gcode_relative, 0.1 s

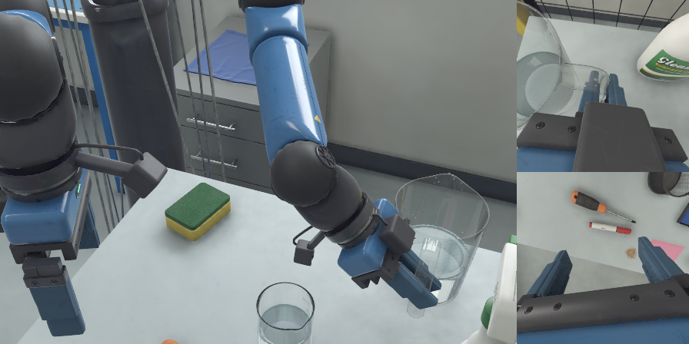R 684 -215 1143, 0 0 -100, 95 -31 0, 94. L 730 175 985, 46 56 -69, 70 -71 -10, 14. Camera 1092 -190 1568, -72 29 -63, 38 92 -2

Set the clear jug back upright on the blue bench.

T2 G91 G1 X0.0 Y0.0 Z0.0 A0.0 B0.0 C0.0 S30.0
